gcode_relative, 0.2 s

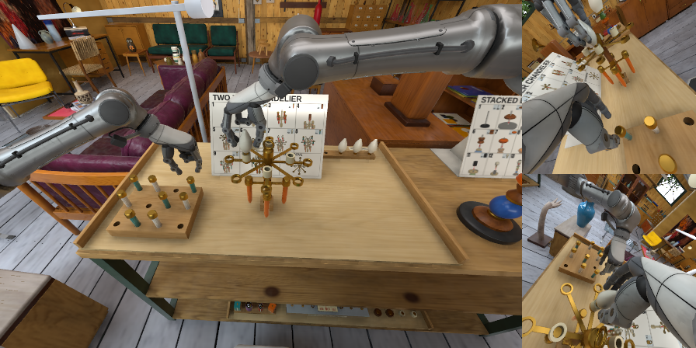R 557 62 1062, 1 -2 -100, 25 97 -1, 39, tips 14 23 134, 26 78 136, 7 79 135, -11 43 71. L 581 246 938, 0 0 -100, -26 97 0, 21, tips 14 -25 135, 16 -78 136, 7 -47 80, -11 -44 71. Base. Camera 138 5 1336, 74 3 -67, 4 -100 0

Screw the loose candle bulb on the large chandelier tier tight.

T1 G91 G1 X1.0 Y0.1 Z-0.7 A0.3 B0.5 C22.3 S34.1
T1 M100 (thumb) 1.3 3.7 0.0
T1 M100 (index) 0.0 -5.8 0.0
T1 M100 (middle) 0.0 -3.5 -0.2
T2 G91 G1 X0.5 Y-0.2 Z-0.3
